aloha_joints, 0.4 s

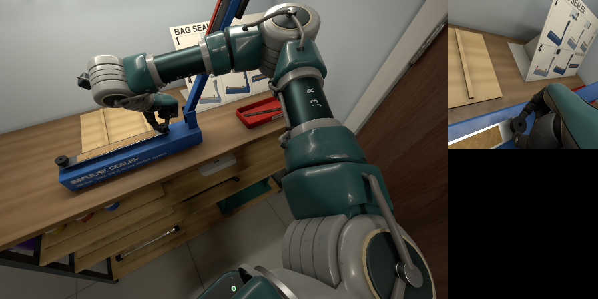R joints 110 38 -107 106 -108 101 -57, 549 -158 100, 0 1 -100, 53 -85 -1, 11, tips 13 29 124, 15 65 125, 7 44 63, -10 41 57, -22 41 51. Torso joints 514. Base. Camera 115 -50 471, 51 -40 -77, -62 -79 0
[1.912, 0.656, -1.874, 1.856, -1.878, 1.762, -1.001, 0.11, 0.013, 0.029, 0.124, 0.015, 0.065, 0.125, 0.007, 0.044, 0.063, -0.010, 0.041, 0.057, -0.022, 0.041, 0.051, 0.514, 0.000, 0.000, 0.000]

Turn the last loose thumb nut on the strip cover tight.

[1.929, 0.799, -1.879, 1.981, -2.002, 1.520, -1.404, 0.15, 0.014, 0.026, 0.124, 0.015, 0.068, 0.125, 0.007, 0.044, 0.065, -0.010, 0.041, 0.058, -0.022, 0.041, 0.053, 0.514, 0.000, 0.000, 0.000]
